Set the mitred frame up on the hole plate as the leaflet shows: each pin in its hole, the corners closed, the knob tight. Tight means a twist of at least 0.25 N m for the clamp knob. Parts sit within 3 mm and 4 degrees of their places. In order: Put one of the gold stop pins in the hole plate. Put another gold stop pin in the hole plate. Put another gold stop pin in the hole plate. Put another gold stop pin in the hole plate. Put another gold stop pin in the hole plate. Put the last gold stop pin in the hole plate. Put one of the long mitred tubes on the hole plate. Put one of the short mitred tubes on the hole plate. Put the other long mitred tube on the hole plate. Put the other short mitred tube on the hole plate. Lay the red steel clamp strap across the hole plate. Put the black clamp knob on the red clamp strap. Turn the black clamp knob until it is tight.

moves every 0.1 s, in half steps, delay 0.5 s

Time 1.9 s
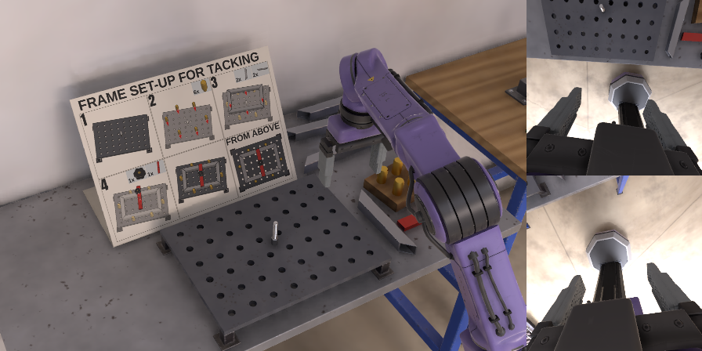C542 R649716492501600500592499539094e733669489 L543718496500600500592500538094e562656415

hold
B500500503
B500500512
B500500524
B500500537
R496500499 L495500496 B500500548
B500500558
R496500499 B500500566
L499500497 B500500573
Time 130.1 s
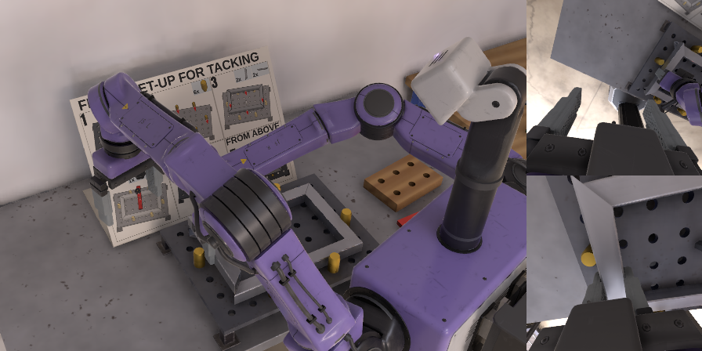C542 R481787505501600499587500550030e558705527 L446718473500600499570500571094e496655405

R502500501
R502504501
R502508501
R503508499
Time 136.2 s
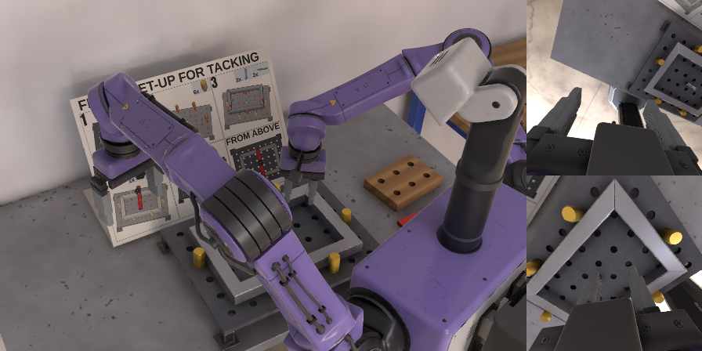C542 R526774539500600499600500491041e604688552 L446718473500600500570500571094e496655405

R635514539499540497500
R631518533499538497500
R621520527499536497500
R608522520501532498500
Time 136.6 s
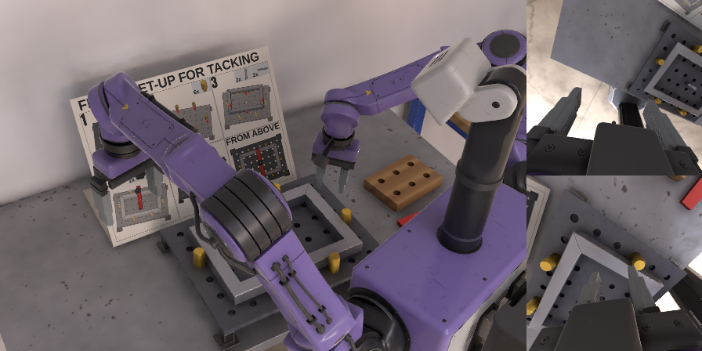C542 R545774550499600499595500469041e625690554 L446718473500600500570500571094e496655405

R602522515501532498500e592706431
R607520517499534497500e576694412
R622522523500538496500
R633526528500540496500
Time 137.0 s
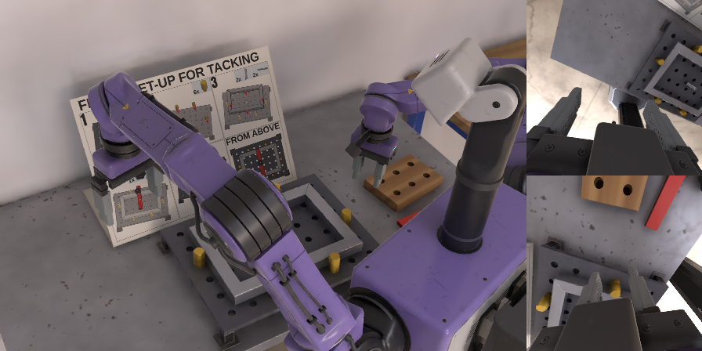C542 R567776557499600499586500449041e649700550 L446718473500600500570500571094e496655405

R631538527500540496500
R618552524500538496500
R593564520500532496500
R561574514500522496500
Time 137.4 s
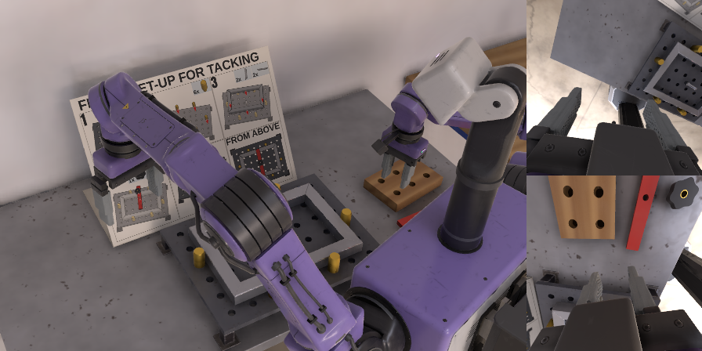C542 R583779561498600499576501434041e666731540 L446718473500600499570500571094e496655405

R534574507500514496500
R516566502e499524476
R508552501
R503536499
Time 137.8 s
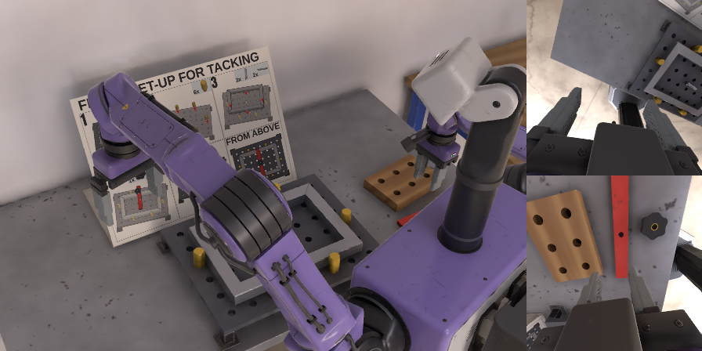C542 R604784565498600499559501419041e676745522 L446718473500600500570500571094e496655405

R501522498
hold
R500504500
hold
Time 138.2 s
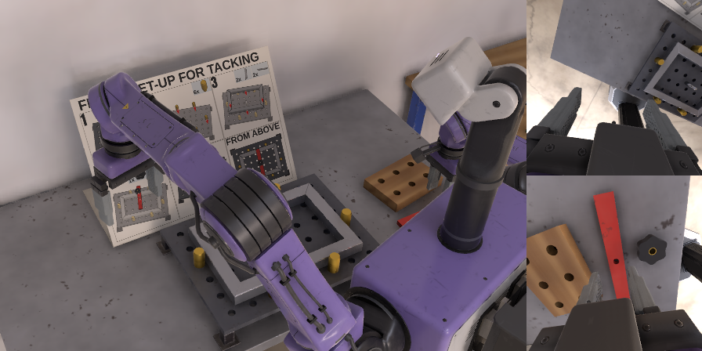C542 R612796567499600499550499414041e677749514 L446718473500600500570500571094e496655405

hold
hold
R501506498
R503514499
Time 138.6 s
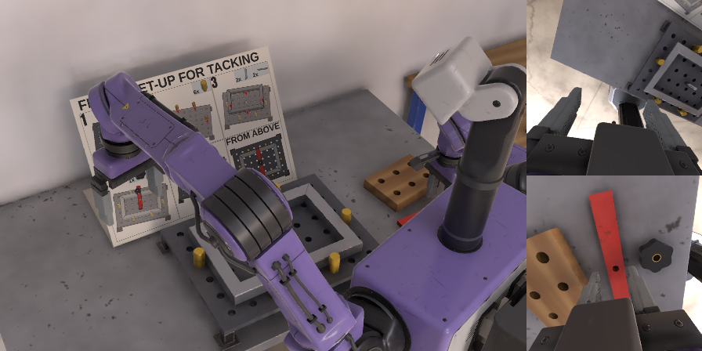C542 R612801567500600499550499414041e677751513 L446718473500600500570500571094e496655405

R503526497
R503532499
R501534498
R501530498
R501524498
R501518498
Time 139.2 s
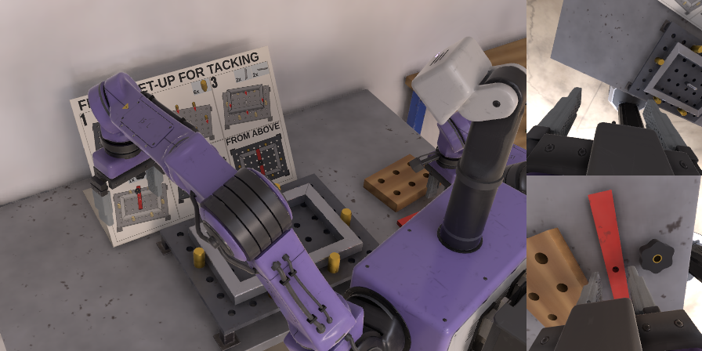C542 R612802567500600499550499414041e677751513 L446718473500600499570500571094e496655405

hold
hold
hold
hold
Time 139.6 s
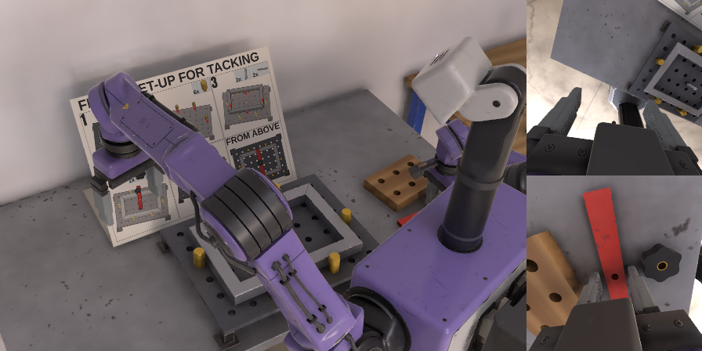C542 R613807567500600499550499413041e677753512 L446718473500600499570500571094e496655405

R500500500500500500460
hold
hold
hold
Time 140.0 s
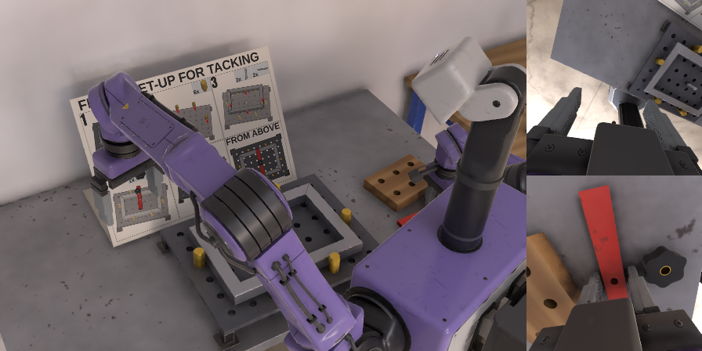C542 R613809566500600499550499414041e676754511 L446718473500600500570500571094e496655405

hold
hold
R500494500
R497486501
R497474501e501498503
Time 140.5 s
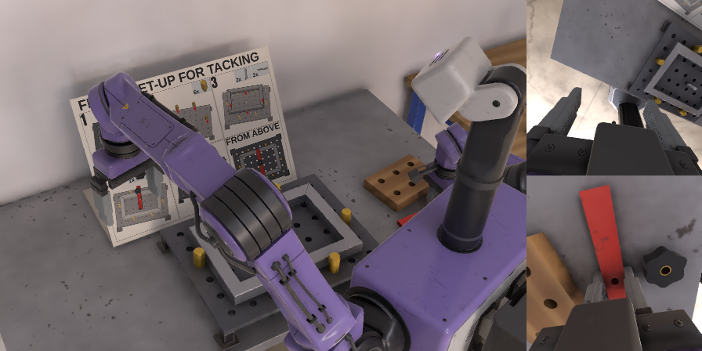C542 R613809567500600499550499414030e676753511 L446718473500600499570500571094e496655405

R496458500
R497444497
R498430495
R495418496
R489410496500498500500
R476404495500490500500
R460404492500480500500e492464553
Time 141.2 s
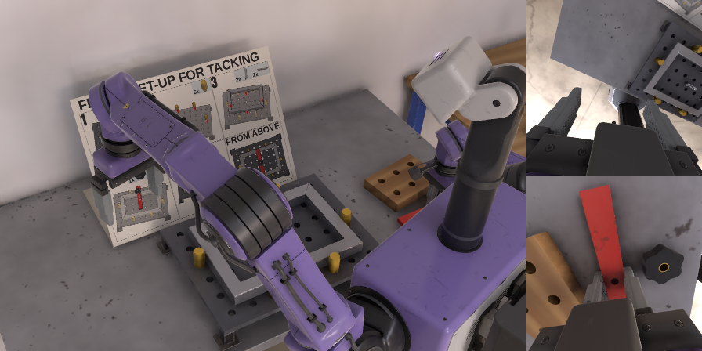C542 R612806567500600499550499413030e677753512 L446718473500600499570501571094e496655405

R439412491500468500500
R419424491500458500500
R405444485500454500500
R393460481502450501500
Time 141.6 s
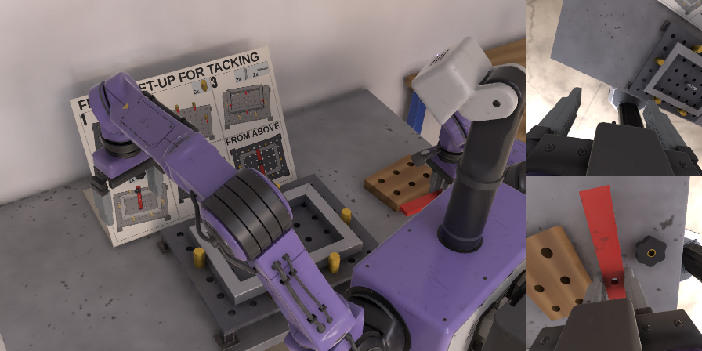C542 R612794566499600499550499414030e678749514 L446718473500600499570501571094e496655405

R390470479502450501500
R390474479502452501500
R390476477500452500500
R391480476499452502500e408332567
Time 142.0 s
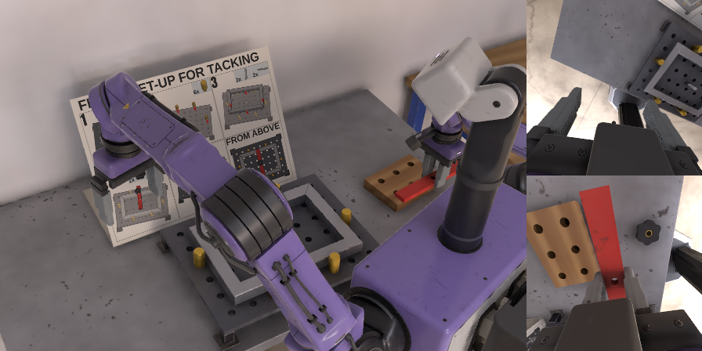C542 R603780565500600499563499422030e675742524 L446718473500600499570501571094e496655405

R390482473499452502500e395354553
R390486469501452503500
R389488464501452503500
R391490460501450503500
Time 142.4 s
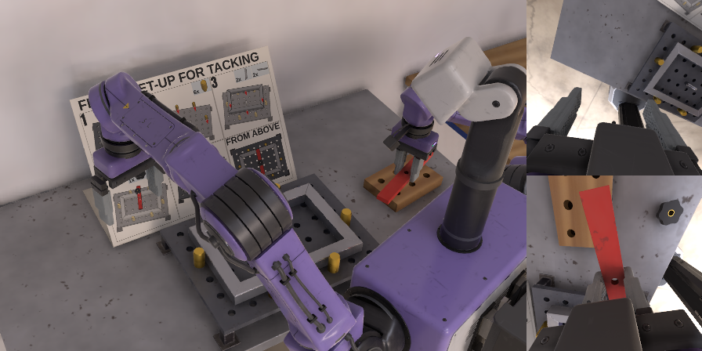C542 R585775562501600499582499443030e667728540 L446718473500600499570501571094e496655405

R391488454499450502500
R391486450499450502500
R396488447499452502500
R400490443499452502500
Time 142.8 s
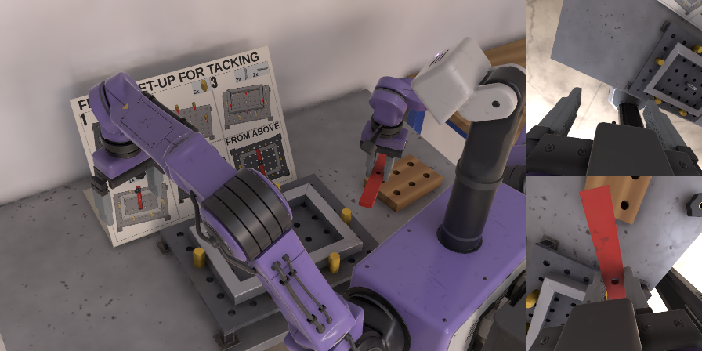C542 R568773557501600499595498467030e650702550 L446718473500600499570501571094e496655405

R404492440499450502500
R404492438501450503500
R403492435501452503500
R406490434499454502500
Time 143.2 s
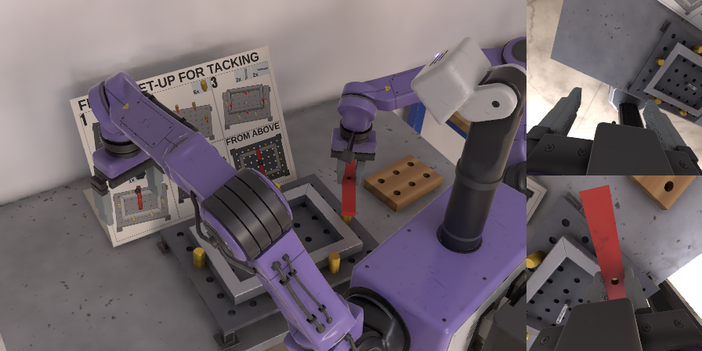C542 R550772550502600499600498495030e631692554 L446718473500600499570501571094e496655405

R412494439499458502500
R423502445499464502500
R434512456
R445520465
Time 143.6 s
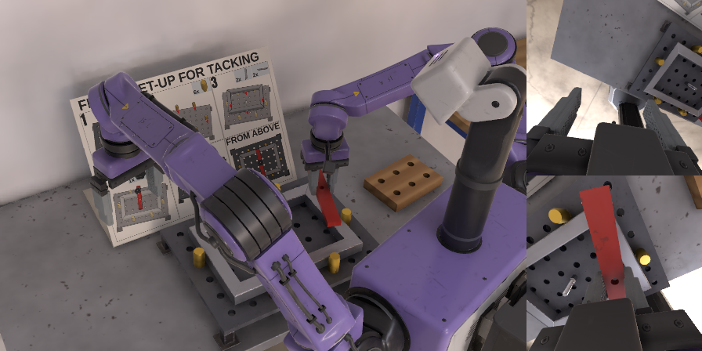C542 R534771541502600500597498523030e613688554 L446718473500600499570501571094e496655405

R462526476
R476528486
R487524495
R494518498
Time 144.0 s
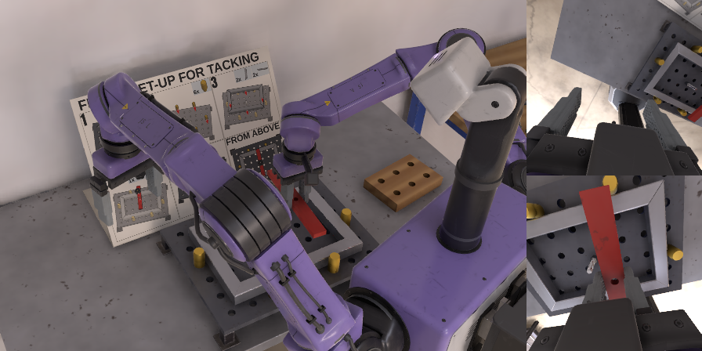C542 R520771530502600500589498546030e597688550 L446718473500600499570500571094e496655405

hold
hold
hold
R502496501
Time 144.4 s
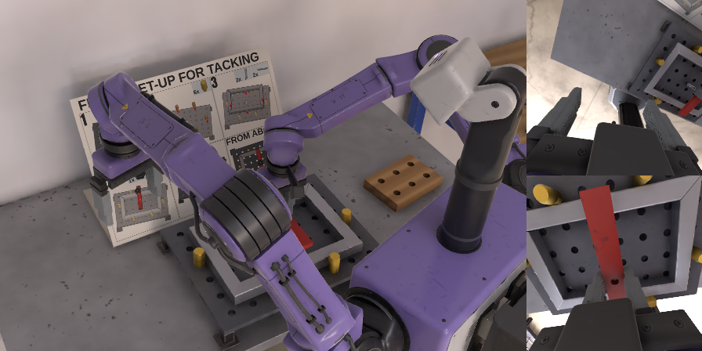C542 R513775525501600500587499550030e588691548 L446718473500600499570500571094e496655405

hold
hold
R500498500500498500500
R498500499
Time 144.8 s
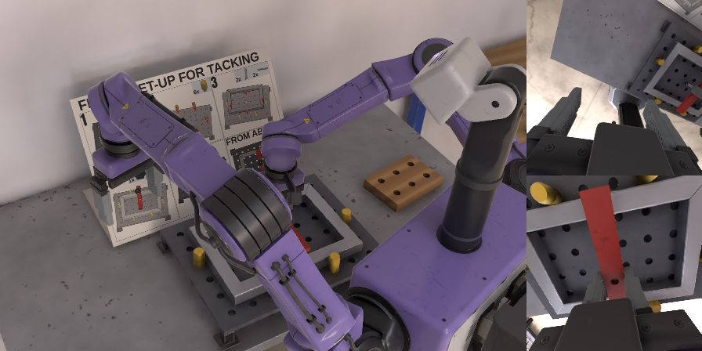C542 R512778525501600500587499550030e587692548 L446718473500600499570500571094e496655405

R496502499
R496504499
hold
R500500500
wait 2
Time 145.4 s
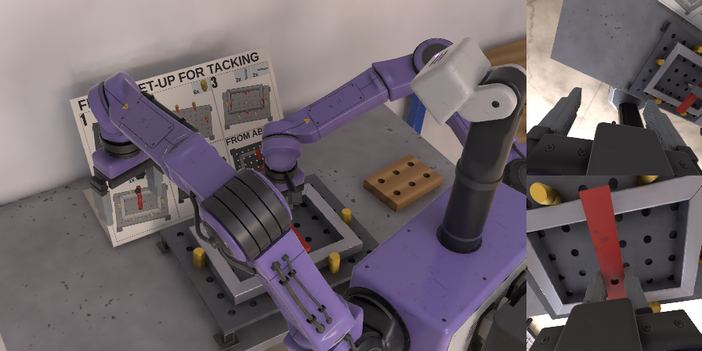C542 R512778525501600500586499551030e587692548 L446718473500600499570500571094e496655405

R500498500
R498502499
R498504499
R498504499
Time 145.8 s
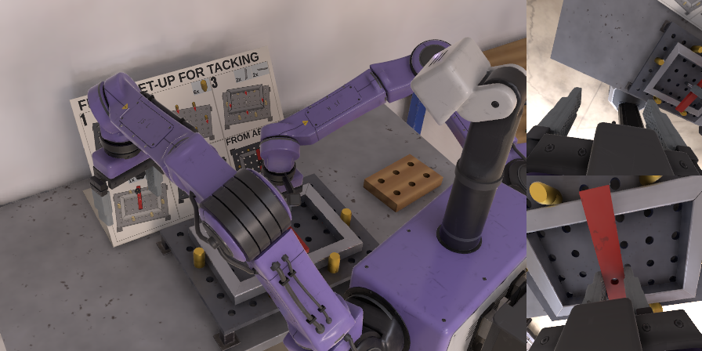C542 R511779525501600500586499551030e586693548 L446718473500600499570500571094e496655405

R500504500
R500506500
hold
hold
hold
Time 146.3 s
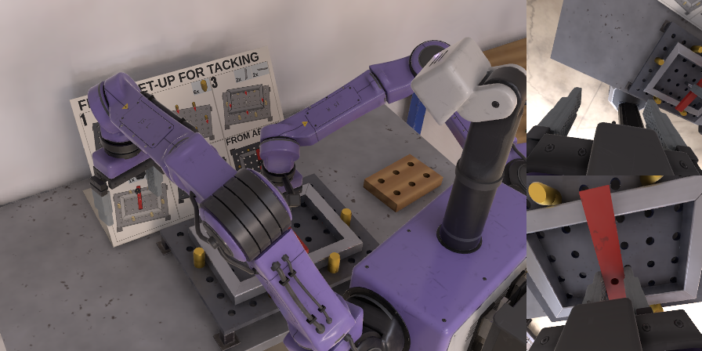C542 R511780525501600500586499551030e586693548 L446718473500600499570500571094e496655405

hold
R501502498
R503508499
R503514499
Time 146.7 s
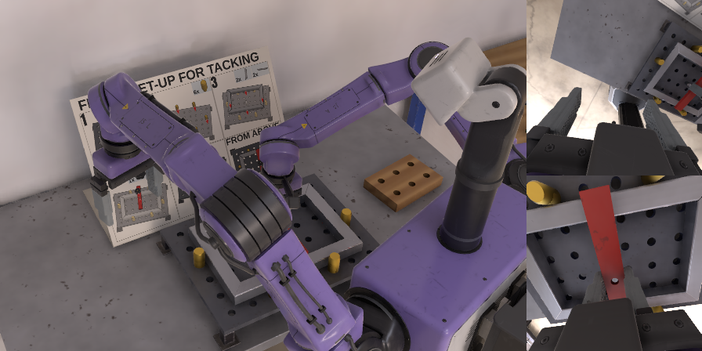C542 R511782525501600500586499551030e585694548 L446718473500600499570500571094e496655405

R501518498
R501518498
R501520498
R500518500
R500516500
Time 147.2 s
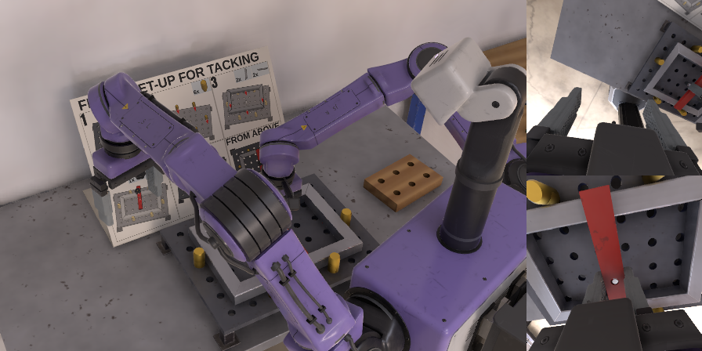C542 R511783525501600500586499551030e585694548 L446718473500600499570500571094e496655405

R500510500
R500504500
R500500500
hold
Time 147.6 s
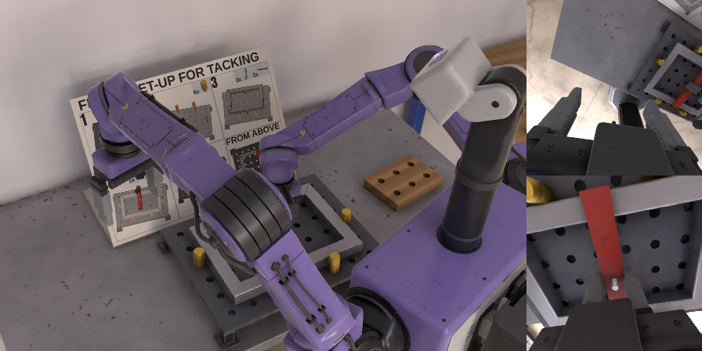C542 R511787525501600500586499551030e584696548 L446718473500600499570500571094e496655405

hold
hold
R500500500499500502528
hold
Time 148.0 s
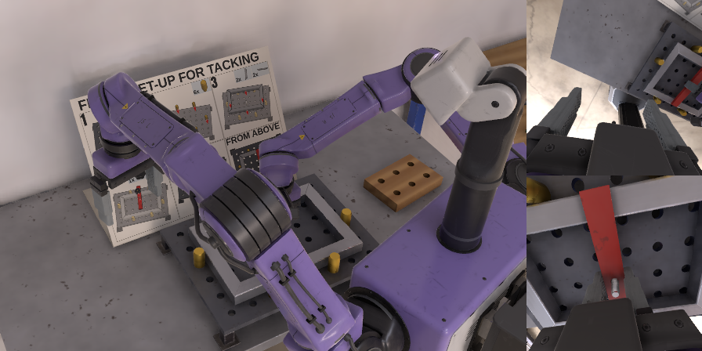C542 R511789525501600500586499551030e584698549 L446718473500600499570500571094e496655405

hold
hold
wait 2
R501490498
R501478498
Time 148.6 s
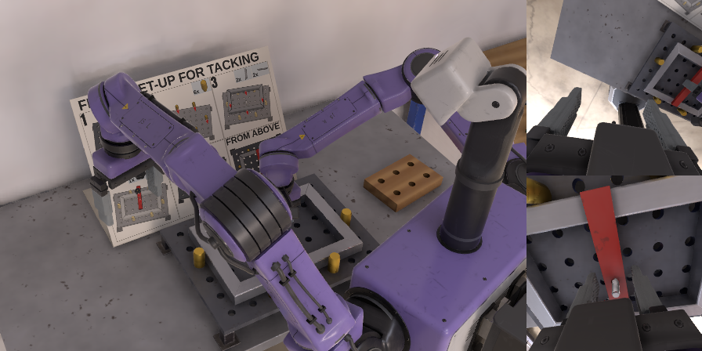C542 R511789525501600500586500551058e584698549 L446718473500600500570500571094e496655405

R499460497
R503446499
R514436508501502498500
R531432519501504498500
R560444537500510500500
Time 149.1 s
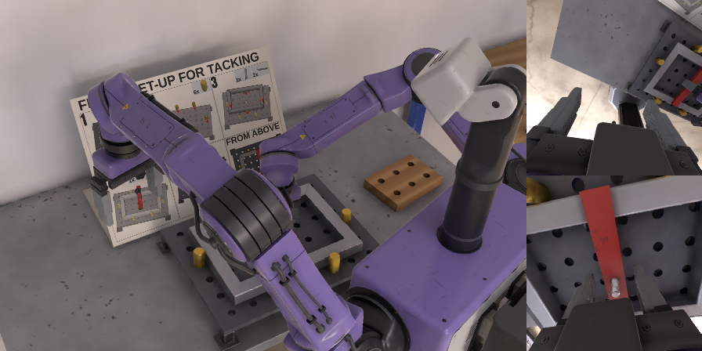C542 R511789525500600499586500551058e584698549 L446718473500600499570500571094e496655405

R586460550500514500500
R607482560500516500500
R617494562501518498500
R619502563501520498500
